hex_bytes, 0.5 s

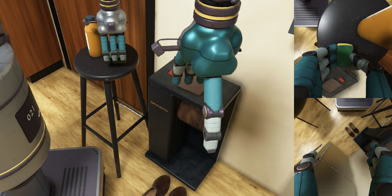R 130 453 458, 0 100 0, -9 0 100, 202, tips 0 -119 232, 37 116 235, 0 116 235, -37 116 235. L -156 659 1009, 0 100 0, -9 0 100, 40, tips 0 37 231, 37 -31 234, 0 -32 235, -37 -33 234. Camera 781, -1 68 73, 100 1 0

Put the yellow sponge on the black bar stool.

8008008008008008000008008008008008008008008008008008008007FC7FF853800800800DF1800800800800800800800800800800800800
